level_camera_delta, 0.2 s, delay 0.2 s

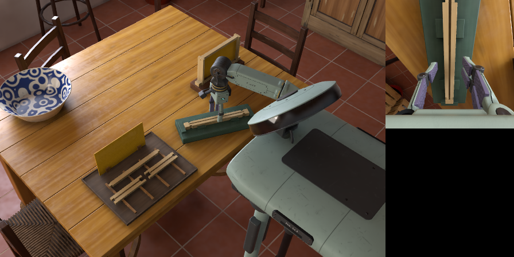R 117 1330 1311, -1 100 0, -31 0 95, 54. Camera 1406, 1 74 68, 100 -1 0

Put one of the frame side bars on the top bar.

R499463500500500500500
